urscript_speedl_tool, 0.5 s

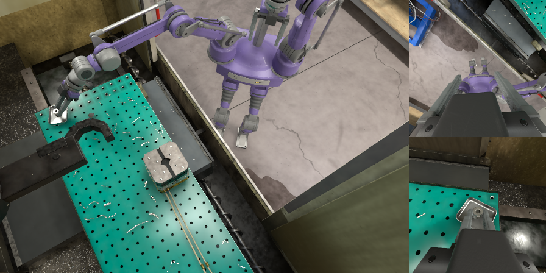R -557 1061 611, -59 70 -39, -55 0 83, 23. L 242 721 717, 0 100 0, -97 0 23, 80. Camera 1096, 5 90 43, 100 -6 0

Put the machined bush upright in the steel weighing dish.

speedl(in_tool([-0.002, -0.001, 0.004, -0.01, -0.01, -0.01]), a=5) # right
rq_move(128) # right
speedl(in_tool([0.000, 0.000, 0.000, 0.00, 0.00, 0.00]), a=5) # left
rq_move(0) # left
